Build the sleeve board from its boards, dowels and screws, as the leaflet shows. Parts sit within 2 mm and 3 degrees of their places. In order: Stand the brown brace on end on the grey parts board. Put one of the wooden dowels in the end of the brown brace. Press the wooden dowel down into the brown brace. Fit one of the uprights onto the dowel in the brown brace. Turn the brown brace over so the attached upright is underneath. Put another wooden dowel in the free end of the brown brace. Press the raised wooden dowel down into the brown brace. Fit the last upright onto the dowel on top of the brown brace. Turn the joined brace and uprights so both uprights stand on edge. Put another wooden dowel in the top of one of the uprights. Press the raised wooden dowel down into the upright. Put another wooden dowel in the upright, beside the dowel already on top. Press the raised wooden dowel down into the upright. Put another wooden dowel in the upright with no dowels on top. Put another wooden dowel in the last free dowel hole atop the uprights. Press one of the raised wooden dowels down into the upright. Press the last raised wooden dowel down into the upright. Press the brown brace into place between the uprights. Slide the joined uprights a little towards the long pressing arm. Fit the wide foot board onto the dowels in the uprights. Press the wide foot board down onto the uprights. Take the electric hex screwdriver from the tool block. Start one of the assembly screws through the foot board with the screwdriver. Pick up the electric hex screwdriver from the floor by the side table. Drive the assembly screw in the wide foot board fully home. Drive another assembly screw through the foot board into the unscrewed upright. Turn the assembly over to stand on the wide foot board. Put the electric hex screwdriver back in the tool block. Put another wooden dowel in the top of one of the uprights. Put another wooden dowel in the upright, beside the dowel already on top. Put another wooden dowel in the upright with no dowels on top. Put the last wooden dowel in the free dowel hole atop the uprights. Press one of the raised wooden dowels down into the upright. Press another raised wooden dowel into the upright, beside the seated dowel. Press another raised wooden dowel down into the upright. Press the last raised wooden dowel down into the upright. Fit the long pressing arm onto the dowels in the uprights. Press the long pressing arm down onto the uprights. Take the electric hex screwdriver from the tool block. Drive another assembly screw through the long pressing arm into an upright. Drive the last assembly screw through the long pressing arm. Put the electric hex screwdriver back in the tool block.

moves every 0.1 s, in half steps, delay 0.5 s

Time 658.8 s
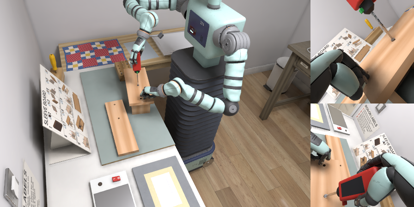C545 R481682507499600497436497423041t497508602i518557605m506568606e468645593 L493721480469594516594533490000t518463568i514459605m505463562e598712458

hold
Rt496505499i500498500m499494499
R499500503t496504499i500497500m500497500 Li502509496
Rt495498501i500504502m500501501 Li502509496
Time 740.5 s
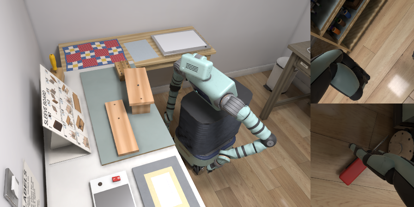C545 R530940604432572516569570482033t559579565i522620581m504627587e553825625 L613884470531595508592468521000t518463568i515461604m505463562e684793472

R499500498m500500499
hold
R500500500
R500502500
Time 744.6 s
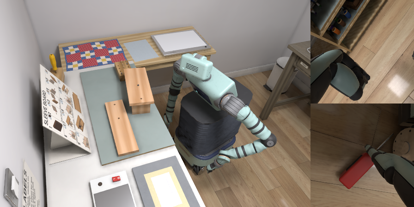C545 R530947604432572516569570482025t547587562i522621581m503628586e551828615 L613884470531595508592468521000t518463568i515461604m505463562e684793472

Rm503501499
R498498501501500502500
Rm503500500
hold
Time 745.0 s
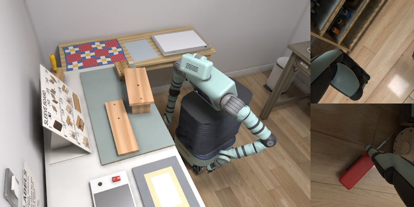C545 R530947605432572516569570482025t547587562i522621581m502629586e551828614 L613884470531595508592468521000t518463568i515461604m505463562e684793472

Rm503500501
Rm504500501
hold
Ri500499501m504501499
Rm504500500
hold
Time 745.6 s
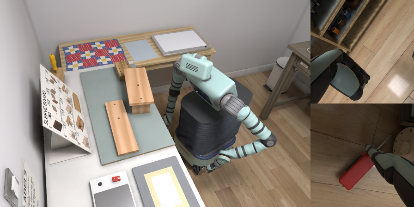C545 R530947604432572516569570481025t547587562i523621581m503629585e551828613 L613884470531595508592468521000t518463568i515461604m505463562e684793472

hold
Rt503498500m500499500
Rt520482508i498498502m500497502
Rt524454522i497494505m500491505
Rt507425533i496491507m501485506
Rt470410527i496492506m502486505
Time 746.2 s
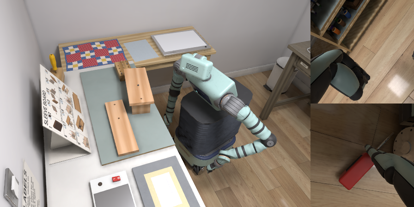C545 R530947604432572516569570481025t547587562i523620582m503630585e551828613 L613884470531595508592468521000t518463568i515461604m505463562e684793472

Rt445421509m502487503
Rt451449495
R500496500t472474490m501492502
Rt489490493m501493502
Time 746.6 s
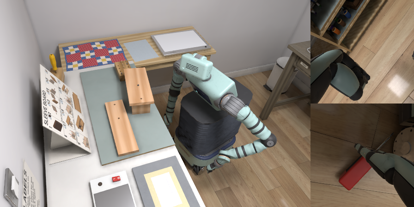C545 R530947605432572516569570481056t570550582i521615586m501623588e551828613 L613884470531595508592468521000t518463568i515461604m505463562e684793472

Rt498496496m501494502
Rt498499498
Rm501498502
Rm500502500
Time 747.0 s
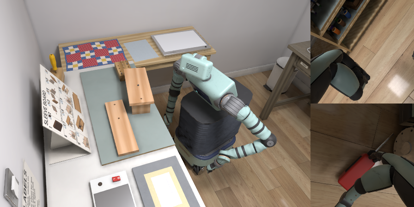C545 R530947605432572516569570482081t515471592i518610590m503612589e551828613 L613884470531595508592468521000t518463568i515461604m505463562e684793472

Rm500503500
hold
Rm500503499
hold
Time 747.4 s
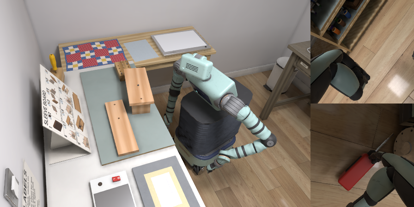C545 R530947605432571516569570482081t513469589i518610590m504608591e551828613 L613884470531595508592468521000t518463568i515461604m505463562e684793472

hold
R500496500m500504498
R500494500
R498488501m499504498
R497484502
R497484502498502501500m500499500
R501484502498504501500m500498501
R501486502500506500500
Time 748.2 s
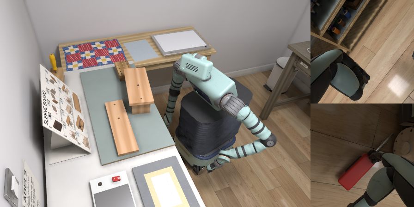C545 R530947605432571517569570482081t513469589i518610590m504612590e551828614 L613884470531595508592468521000t518463568i515461604m505463562e684793472

R503490505500508500500
R506490503500508500500
R506490503500510500500
R506490506500510500500
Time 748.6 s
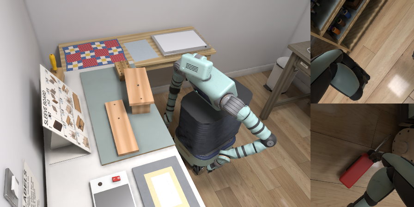C545 R529944605432571517569570480081t513469589i518610590m503612590e552826620 L613884470531595508592468521000t518463568i515461604m505463562e684793472

R506490506500508500500
R504492502
R504494502498502501500
hold
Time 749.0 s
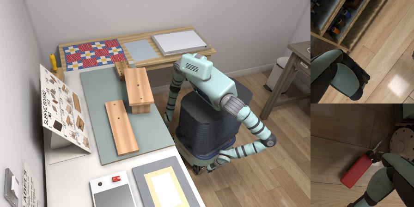C545 R530942606434572523567570475081t513469589i518610590m503611591e553825623 L613884470531595508592468521000t518463568i515461604m505463562e684793472

R500498500
hold
hold
hold
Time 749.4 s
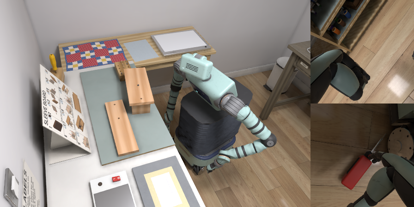C545 R531941607435572525566570473081t513469589i518610590m503611591e555825625 L613884470531595508592468521000t518463568i515461604m505463562e684793472

Rt501500500
Rt517511507i501502499m500501500
Rt543537508i502504497m500505501
Rt555566496i504508494m501513498
Rt539587476i504509493m501516494
Rt500587465m501509497
Rt479561472m500503499
Rt475532485i500501499m500500501
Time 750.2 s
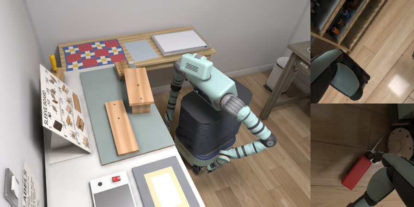C545 R531941607435572524566570473081t521473593i518611589m503612591e555825625 L613884470531595508592468521000t518463568i515461604m505463562e684793472

Rt489510495i500501498m500501499
Rt493504498m500502499
R498498501
R498500501t497501501i500501499
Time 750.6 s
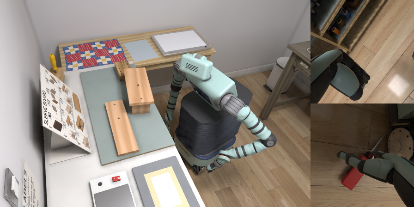C545 R531941607435572524566570473044t568567570i522621582m504627586e555825625 L613884470531595508592468521000t518463568i515461604m505463562e684793472

R500502500m500500499
R500504500m500499500
R500506500500502500500i500501498
R502506499m500499500
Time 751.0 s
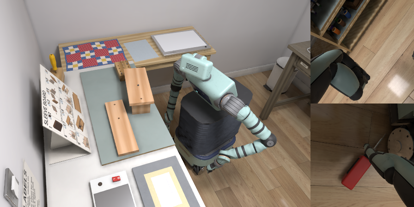C545 R531941607435572524566570473025t549587561i522620582m504629586e555825625 L613884470531595508592468521000t518463568i515461604m505463562e684793472

R502504499m500499500
R500504500i500501499m500499500
R498504501i500501499m500504495
R498504501m500505493
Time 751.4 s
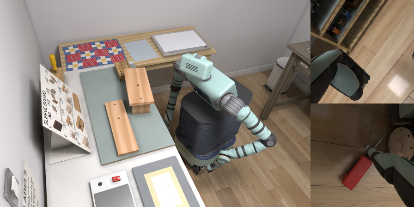C545 R531942607435571525566570472024t547587563i522621581m504627589e554825623 L613884470531595508592468521000t518463568i515461604m505463562e684793472

R500506500i500502498m500506492
R500506500m501505493
R500504500m501504495
R500504500m501500500
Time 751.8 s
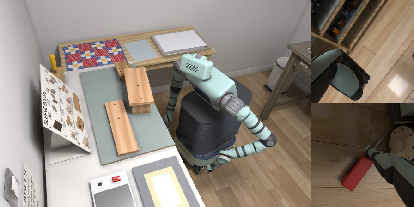C545 R531943607435572525566570472022t547587563i522620582m504624592e554826621 L613884470531595508592468521000t518463568i515461604m505463562e684793472

R501506502
R503506501m500501498
R502504499
R501502502m501503496
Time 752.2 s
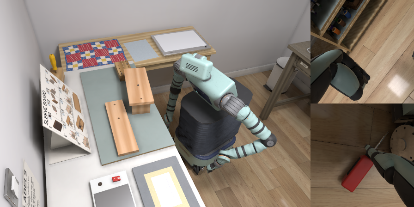C545 R531945607435572525566570472025t547587563i522621581m504628587e553827618 L613884470531595508592468521000t518463568i515461604m505463562e684793472

R499502503i501500500m501503495
Ri500501498m502503495
R501500502m502503495
Rm503503495
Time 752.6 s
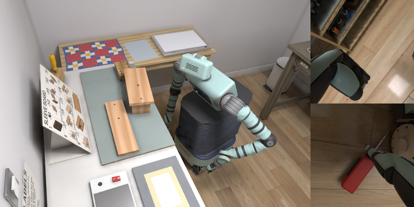C545 R531947607435572525566570472024t547587563i522621581m503627589e553828615 L613884470531595508592468521000t518463568i515461604m505463562e684793472

Ri500501498m503503494
Ri500500499m503503494
Rm503503493
hold
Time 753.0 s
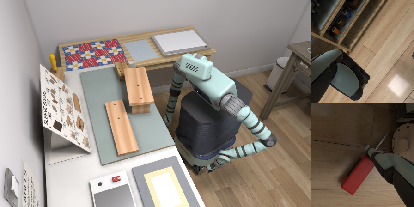C545 R531947607435572525566570472025t547587563i523621581m502627588e552828613 L613884470531595508592468521000t518463568i515461604m505463562e684793472

Ri500503497m503503493
Rm502502494
Rm500499502
Rm498498504
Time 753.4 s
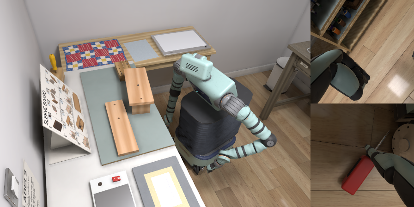C545 R531948607435572525566570472024t547587563i522619584m503628587e552828613 L613884470531595508592468521000t518463568i515461604m505463562e684793472

Ri500502498m498498505
hold
hold
Rt513491503i499499501m500498502
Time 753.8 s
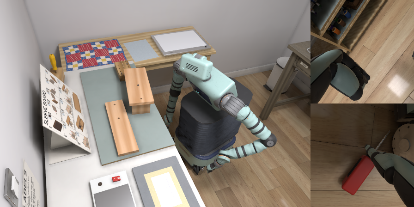C545 R531948607435572525566570472026t547587563i522620582m506631580e552828613 L613884470531595508592468521000t518463568i515461604m505463562e684793472

Rt525466516i498495505m500494504
Rt517436529i496491508m500488506
Rt486414532i496491507m500484506
Rt447410514i497493505m500487504
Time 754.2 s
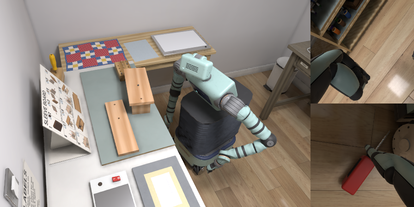C545 R531948607435572525566570472026t547587563i522622580m504629584e552828613 L613884470531595508592468521000t518463568i515461604m505463562e684793472

Rt448440502i497495503m501492502
Rt465465490m501494501
Rt485486492i497497502
Rm502495501
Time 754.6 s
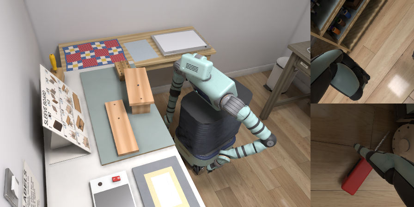C545 R531948607435572525566570472059t570547583i521616586m503623587e552828613 L613884470531595508592468521000t518463568i515461604m505463562e684793472

Rt496498497m502496501
Rt498499499m502497502
Ri498500500
Ri498501499
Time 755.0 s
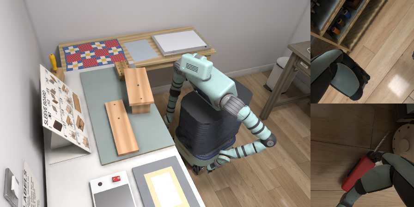C545 R531948607435572525566570472081t516471592i519610590m502611590e552828613 L613884470531595508592468521000t518463568i515461604m505463562e684793472

hold
Rm502499502
R498494501m503499502
R498490501i498502499
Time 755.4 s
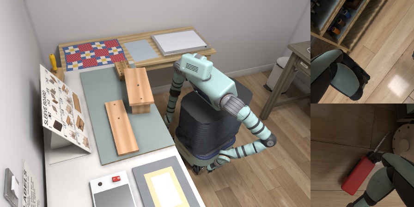C545 R531948607435572525566570472081t512469589i518608591m503610590e552828613 L613884470531595508592468521000t518463568i515461604m505463562e684793472

R498486501i498502498
R500478500i497502498
R502474499500504500500m501501500
R503474501500512500500i500501500m499502499
R503480501501520502500i501499501m498502499
R501490502501526502500i502499501e520502498
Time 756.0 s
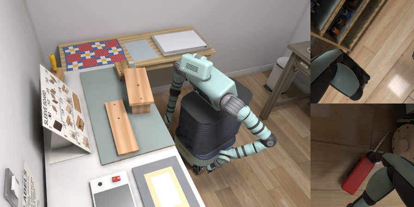C545 R531946607435571525566570472081t512469589i518610590m504609592e553827617 L613884470531595508592468521000t518463568i515461604m505463562e684793472

R503496501501530502500
R504496500501532502500m500500499
R503496501501532502500
R504498502501532502500
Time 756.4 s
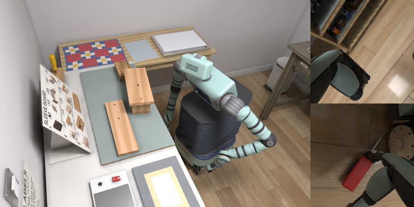C545 R531941607437572530564570468081t512469589i516611589m505610592e555825624 L613884470531595508592468521000t518463568i515461604m505463562e684793472

R504498502501532502500
R504496500500532500500
R503496501502532499500
R503498501503532501500
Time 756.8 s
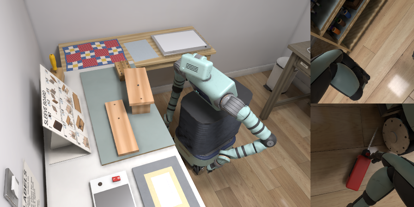C545 R532941608445571544554571455081t512469589i518610590m503611591e559826621 L613884470531595508592468521000t518463568i515461604m505463562e684793472

R503498501501530502500
R503498501501530502500
R503498501501532502500
R502498499501532502500
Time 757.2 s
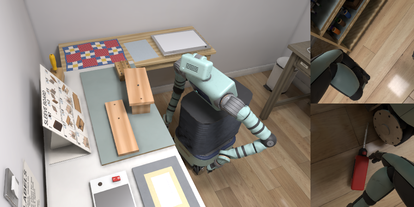C545 R532941610457570557541571443081t512469589i518610590m504611591e560827619 L613884470531595508592468521000t518463568i515461604m505463562e684793472

R501496502501532502500
R502496503502532499500
R504498502502532499500
R502498503501530502500
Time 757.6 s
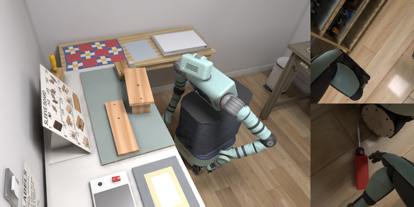C545 R533941611472569567526572436081t512469589i518610590m504611591e561827617 L613884470531595508592468521000t518463568i515461604m505463562e684793472

R502496503501530502500
R502496503501532502500
R502496503501530502500
R502496503500526500500
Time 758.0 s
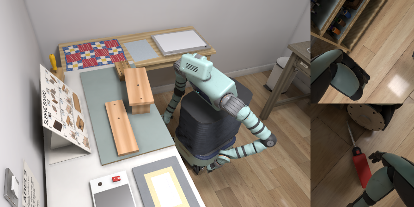C545 R534940612490568572509573432081t512469589i518610590m504611591e561828614 L613884470531595508592468521000t518463568i515461604m505463562e684793472

R501498502500518500500
R501498502500512500500
R501498502500506500500
hold
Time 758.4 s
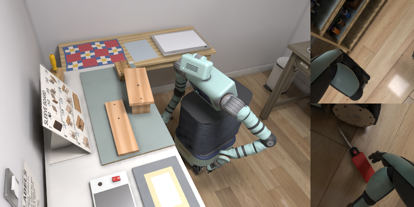C545 R536940613508567573490574433081t512469589i518610590m504611591e561828613 L613884470531595508592468521000t518463568i515461604m505463562e684793472

hold
Rt502501500
Rt520513507i501502499m500502500
Rt545540507i502505497m500508500
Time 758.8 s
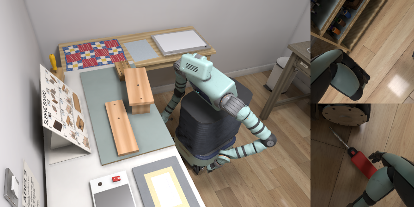C545 R536940614516567572483574435081t512469589i518610590m504611591e561828613 L613884470531595508592468521000t518463568i515461604m505463562e684793472

Rt555569494i503508494m500513499
Rt536588475i503506495m500515495
Rt499586464i503505495m500508497
Rt480557474i502503497m500502499
Rt475530487m500502499
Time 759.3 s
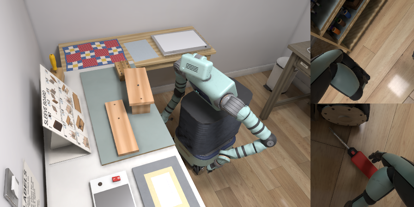C545 R536940614516567572483574435081t531480596i519612589m504614591e561828613 L613884470531595508592468521000t518463568i515461604m505463562e684793472

Rt485509499i500501499
Rt492504500
R498500501
R499504503m500501498
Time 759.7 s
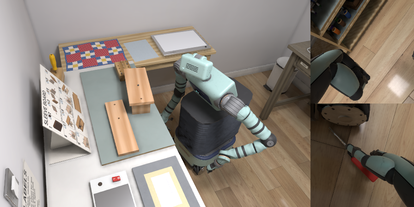C545 R536940614516567572483574435030t558581563i523620582m503627587e561828613 L613884470531595508592468521000t518463568i515461604m505463562e684793472

R501506502
R503508501
R503508501m500501498
R501508502m500501498
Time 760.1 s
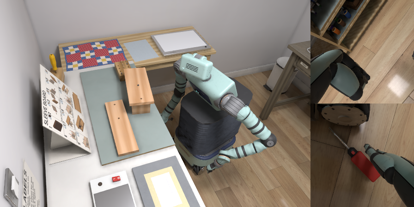C545 R536940614516567572483574435025t548587562i522620582m503629585e560828613 L613884470531595508592468521000t518463568i515461604m505463562e684793472

R501508502
R501508502
R502508503
R502508503m500502497
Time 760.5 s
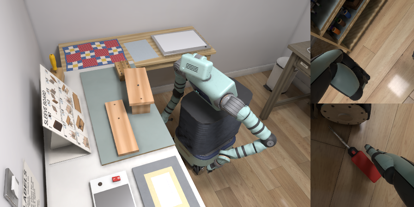C545 R536943614516567572483574435024t547587563i522620582m503628587e558829611 L613884470531595508592468521000t518463568i515461604m505463562e684793472

R503506505
R501502506
R501500506
R500498504
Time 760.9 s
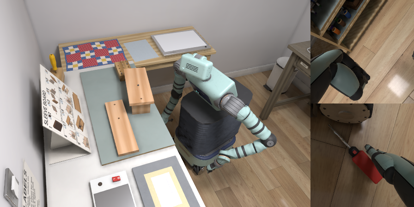C545 R537945615516567572483574435024t547587563i522620582m503627588e554829608 L613884470531595508592468521000t518463568i515461604m505463562e684793472

R502496503
R501496506m500502497
R502496508m500502497
R503496510m500502497
